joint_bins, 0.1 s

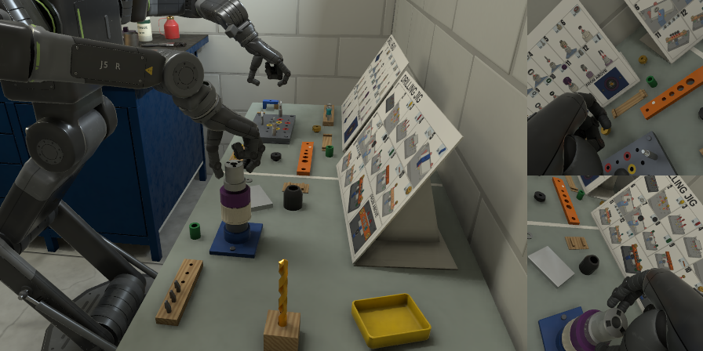R joints 114 68 -125 116 86 -38 8, 433 -252 967, -1 -1 -100, 77 64 -1, 44, tips 15 17 125, 24 76 126, 6 76 125, -10 40 66, -21 39 59. L joints 76 71 -81 126 51 -69 62, 432 273 972, 0 -1 -100, -100 0 0, 33, tips 15 -14 108, 16 -80 109, 6 -44 74, -10 -41 66, -22 -40 60. Torso joints 325. Base. Camera 595 -978 1334, -13 88 -46, 99 14 -1

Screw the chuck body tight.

120 126 137 118 157 119 81 116 128 128 128 128 128 128 128 128 128 128 128 128 128 128 128 128 128 128 128 128 128 128 87 128 128 128 128 128 128 128 128 128 128 128 128 128 128 128 128 128 128 128
